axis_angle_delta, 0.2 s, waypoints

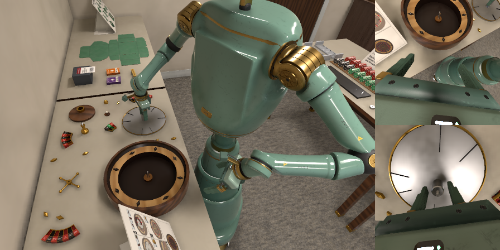R 216 -409 878, 0 0 -100, -17 -98 0, 48. L 267 194 1026, 27 -58 -77, -90 -43 0, 110. Base. Camera 669 512 1754, -47 -56 -68, -78 62 3

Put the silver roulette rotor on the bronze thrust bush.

right position: 0.0 -0.1 -1.4; rotation: -0.53 -0.85 -0.01 0.2
left position: 0.0 0.0 0.0
base: 0.0 0.0 0.0
